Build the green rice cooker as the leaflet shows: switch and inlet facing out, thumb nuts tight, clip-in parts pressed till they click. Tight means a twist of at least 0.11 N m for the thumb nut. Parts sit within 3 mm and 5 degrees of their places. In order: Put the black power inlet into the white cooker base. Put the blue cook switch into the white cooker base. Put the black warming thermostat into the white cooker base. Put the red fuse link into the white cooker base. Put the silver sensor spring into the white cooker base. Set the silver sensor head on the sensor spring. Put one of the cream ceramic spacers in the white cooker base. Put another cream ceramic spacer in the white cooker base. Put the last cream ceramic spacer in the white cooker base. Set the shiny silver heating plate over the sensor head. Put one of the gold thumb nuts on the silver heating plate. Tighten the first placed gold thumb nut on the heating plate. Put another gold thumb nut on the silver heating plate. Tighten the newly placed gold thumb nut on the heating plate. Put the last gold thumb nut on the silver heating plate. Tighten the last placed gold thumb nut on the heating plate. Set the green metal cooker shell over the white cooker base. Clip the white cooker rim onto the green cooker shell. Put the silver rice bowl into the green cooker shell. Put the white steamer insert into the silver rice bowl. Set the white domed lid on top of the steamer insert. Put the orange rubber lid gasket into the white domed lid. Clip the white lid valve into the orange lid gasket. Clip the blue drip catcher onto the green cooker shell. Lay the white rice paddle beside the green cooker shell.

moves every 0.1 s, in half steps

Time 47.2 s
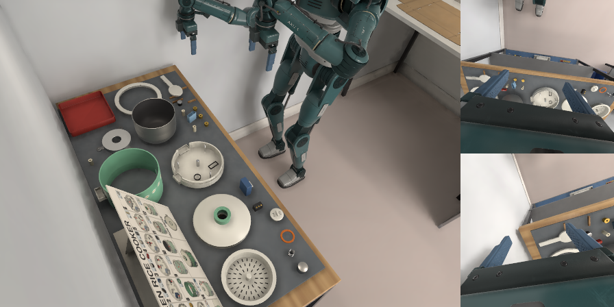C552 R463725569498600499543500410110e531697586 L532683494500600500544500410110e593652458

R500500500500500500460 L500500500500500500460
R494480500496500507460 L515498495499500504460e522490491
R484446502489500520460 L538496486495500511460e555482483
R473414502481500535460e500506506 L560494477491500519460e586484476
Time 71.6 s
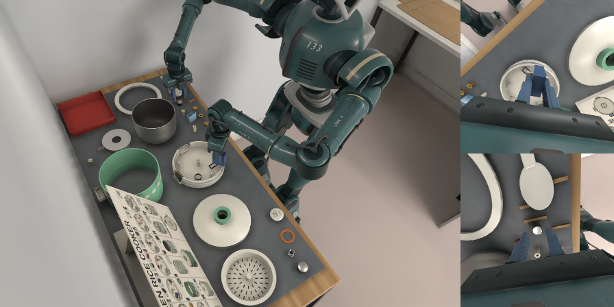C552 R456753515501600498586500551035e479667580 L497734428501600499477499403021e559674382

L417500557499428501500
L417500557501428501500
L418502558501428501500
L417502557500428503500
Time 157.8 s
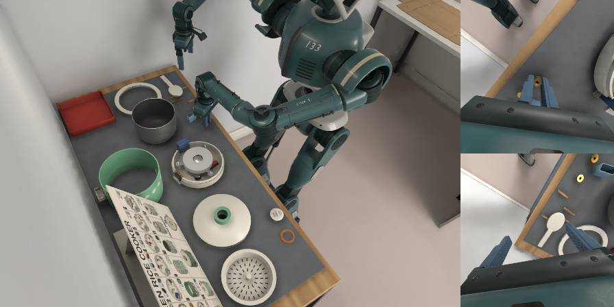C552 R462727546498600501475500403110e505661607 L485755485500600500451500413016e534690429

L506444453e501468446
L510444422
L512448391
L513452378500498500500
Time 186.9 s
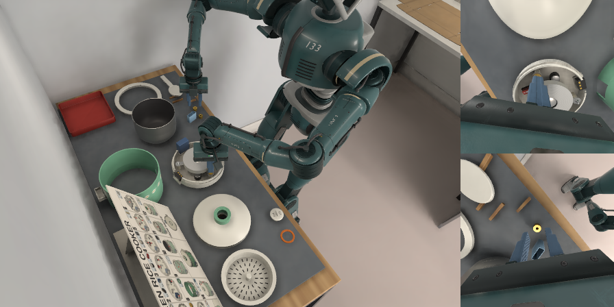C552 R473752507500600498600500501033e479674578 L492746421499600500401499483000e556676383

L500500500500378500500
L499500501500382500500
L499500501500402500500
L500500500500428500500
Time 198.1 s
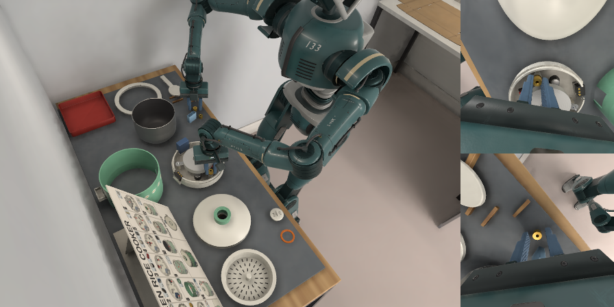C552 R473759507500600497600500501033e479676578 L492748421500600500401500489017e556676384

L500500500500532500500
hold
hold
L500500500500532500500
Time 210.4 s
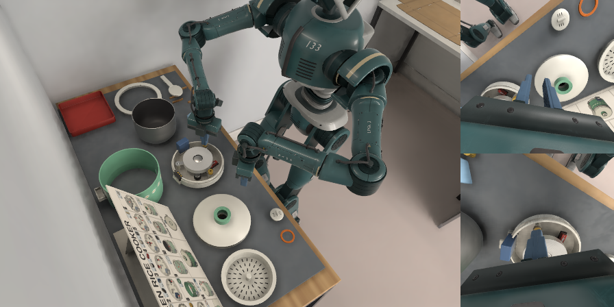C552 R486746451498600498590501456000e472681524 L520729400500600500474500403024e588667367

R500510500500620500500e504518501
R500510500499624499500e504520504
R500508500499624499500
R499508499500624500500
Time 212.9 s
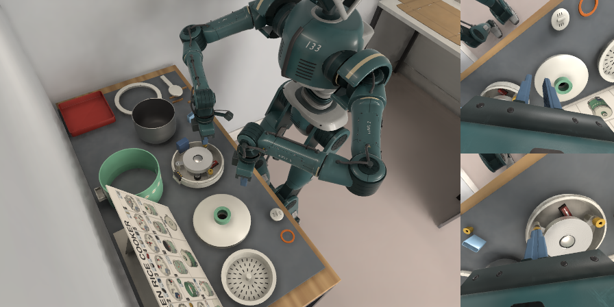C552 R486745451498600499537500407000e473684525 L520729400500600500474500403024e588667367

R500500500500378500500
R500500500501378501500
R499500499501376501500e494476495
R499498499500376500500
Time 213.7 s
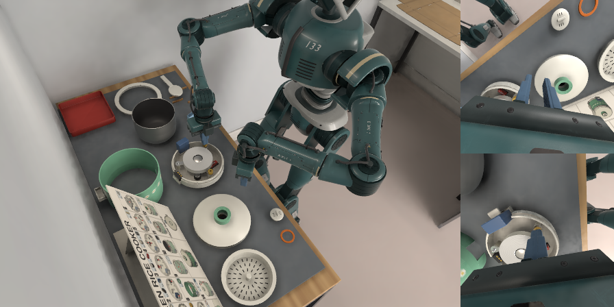C552 R486745451501600498584500555000e471678524 L520729400500600500474500403024e588667367

R501500501500378500500
R500500500500376500500
R500500500500376500500
R500500500500376500500
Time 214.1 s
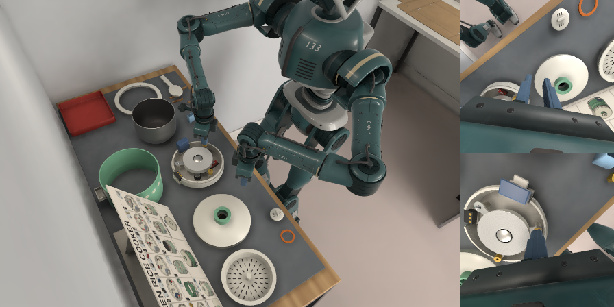C552 R486745451502600500511500599000e471675523 L520729400500600500474500403024e588667367

R501500499500376500500e498486496
R500500500499376501500
R499500499499378501500
R499500501500378500500
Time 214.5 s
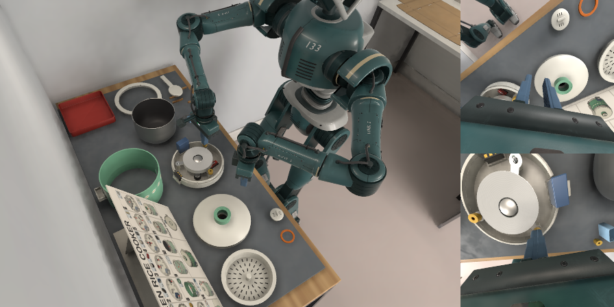C552 R486745451501600501430500571000e470673522 L520729400500600500474500403024e588667367

R500500500500382500500e499486499
R500500500500400500500
R500500500500426500500
R500508500500460500500
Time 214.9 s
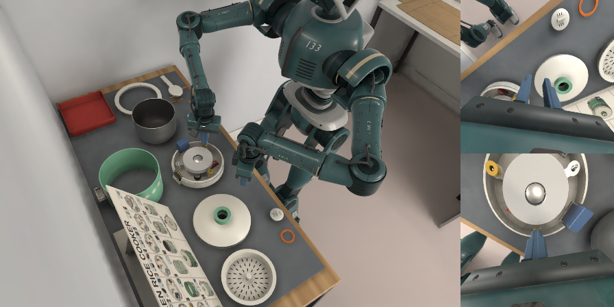C552 R486745451500600502400500508000e470671522 L520729400500600500474500403024e588667367

R499514501500490500500
R500512500500524500500
R500508500500552500500
R500508500500586500500
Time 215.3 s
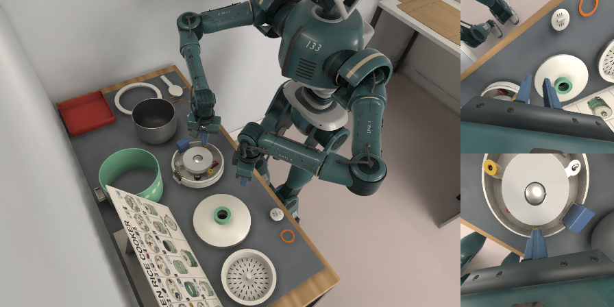C552 R486746451500600502402500519000e470672522 L520729400500600500474500403024e588667367

R500508500500610500500e501510501
R500510500500622500500e501510501
R500510500500626500500e501512501
R500510500500626500500e502516504
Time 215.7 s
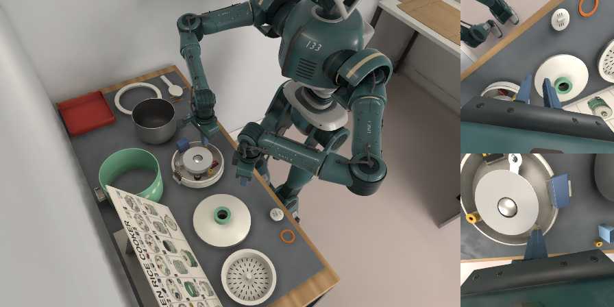C552 R486746451501600501447500585000e471673522 L520729400500600500474500403024e588667367

R499510499500626500500e502514504
R499510499500626500500
R499510499500626500500
R499510499500626500500
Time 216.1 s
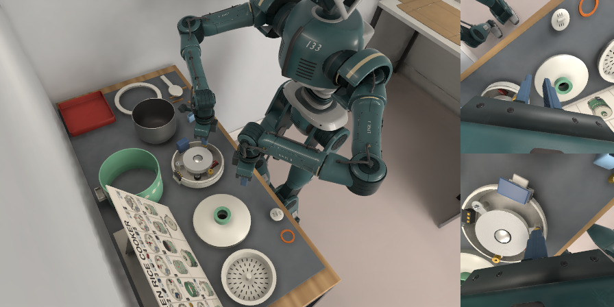C552 R486746451502600499531500595000e471676523 L520729400500600500474500403024e588667367

R499510499500626500500
R499510499500626500500e503516503
R499508499500626500500e503514503
R499508499500626500500e504516501
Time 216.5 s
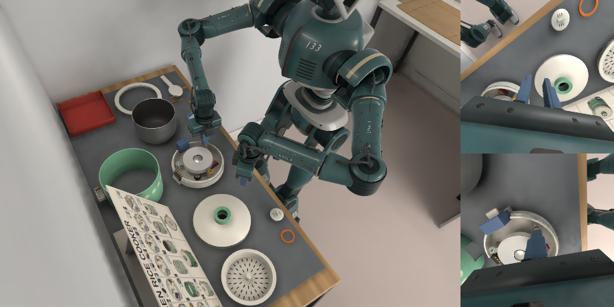C552 R486746451501600498593500536000e471679524 L520729400500600500474500403024e588667367

R497508497500626500500e504520504
R497510497500626500500e504520504
R499510499500626500500
R497510500500626500500
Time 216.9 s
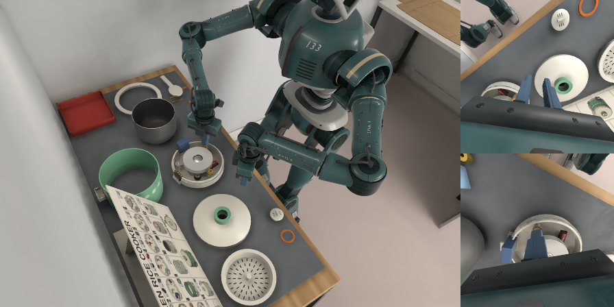C552 R486746451499600498587500450000e472683524 L520729400500600500474500403024e588667367

R497510500500626500500
R497508500500628500500e507522501
R497508500500628500500e506518503
R497510500500626500500
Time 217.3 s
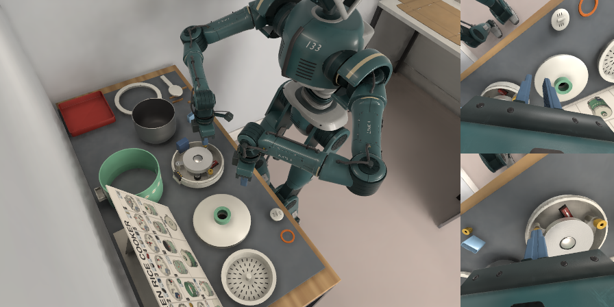C552 R486746450498600500516500401000e473687525 L520729400500600500474500403024e588667367

R497510500500626500500
R497510500500626500500
R499510501500622500500e510524501
R499510501500602500500
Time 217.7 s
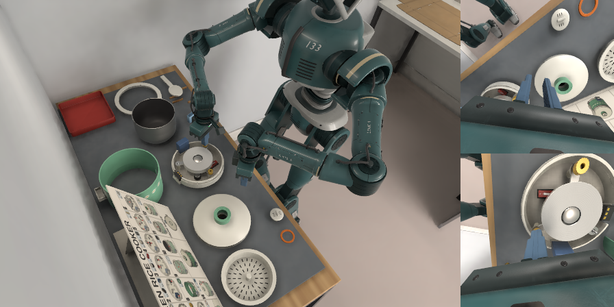C552 R486746451499600501434500425000e475691525 L520729400500600500474500403024e588667367

R500508500500574500500
R499502501500542500500
R499496501
R500494500
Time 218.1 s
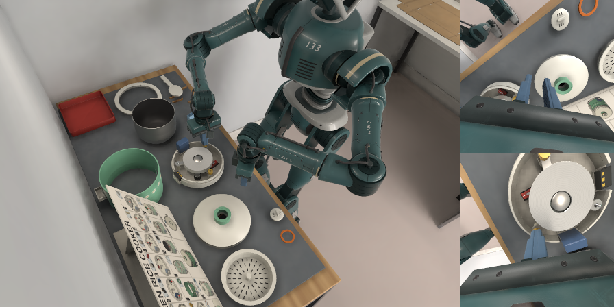C552 R486746451499600502413500451000e476693525 L520729400500600500474500403024e588667367

hold
hold
hold
R500500500500476500500
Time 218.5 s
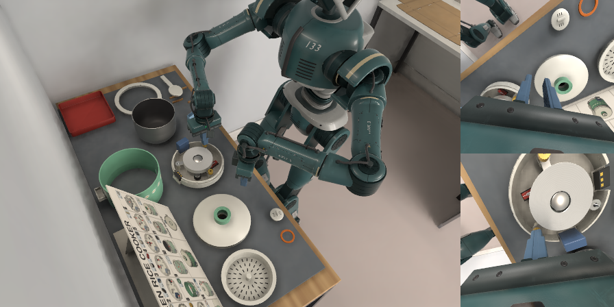C552 R486745451499600502413500450000e476693525 L520729400500600500474500403024e588667367

R500500500500448500500
R499500501500414500500
R499500501500392500500e489474500
R500500500500380500500
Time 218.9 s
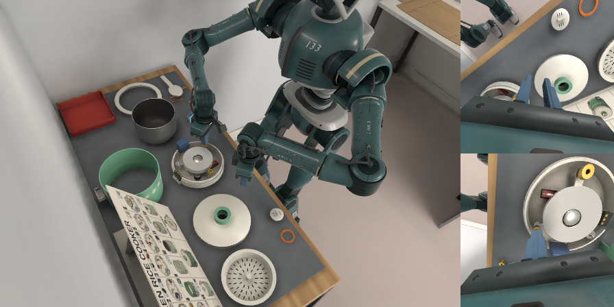C552 R486745451498600501461500408000e475690525 L520729400500600500474500403024e588667367

R501500499500376500500
R500500500500376500500
R500500500500376500500e491474497
R500500500500378500500
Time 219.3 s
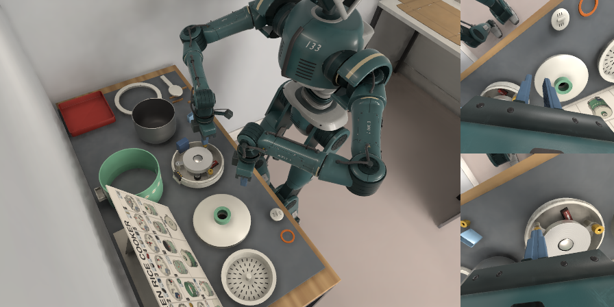C552 R486745451498600499547500412000e473685525 L520729400500600500474500403024e588667367

R499500499500378500500
R500500500500376500500
R500500500500376500500
R500500500500376500500e496480496
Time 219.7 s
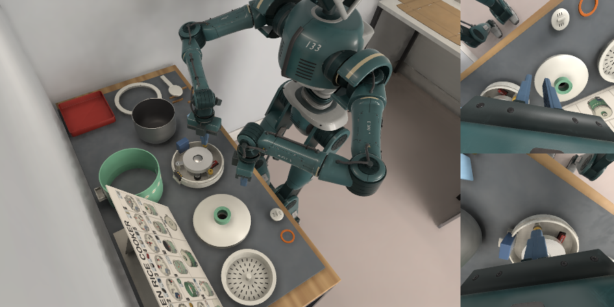C552 R486745451500600498598500480000e472682524 L520729400500600500474500403024e588667367

R500500500500378500500
R500500500501378501500
R500500500501376501500
R500500500500376500500e497484494
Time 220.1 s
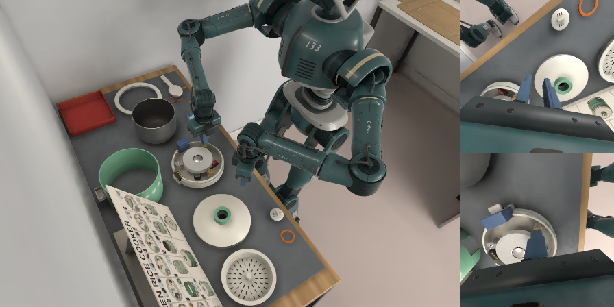C552 R486745451501600498577500563000e471679523 L520729400500600500474500403024e588667367

R500500500500376500500
R500500500500376500500
R500500500500376500500
R500500500500378500500e497484500
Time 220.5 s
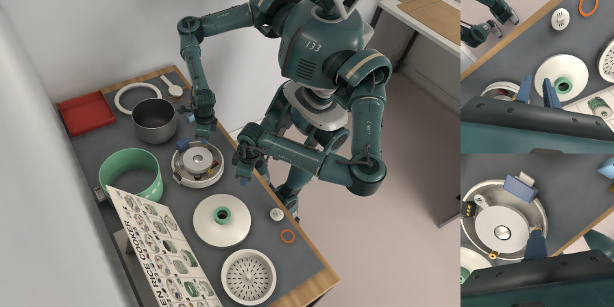C552 R486745451502600500500500600000e471676523 L520729400500600500474500403024e588667367

R500500500500378500500
R500500500500376500500
R500500500500376500500
R500500500500376500500e498484496
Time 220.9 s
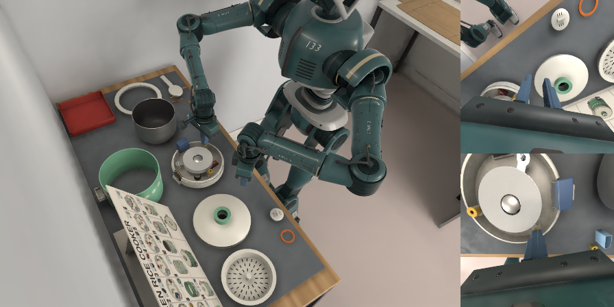C552 R486745451501600501423500563000e471674523 L520729400500600500474500403024e588667367

R500500500500380500500
R500500500500402500500
R500502500500428500500
R500506500500460500500
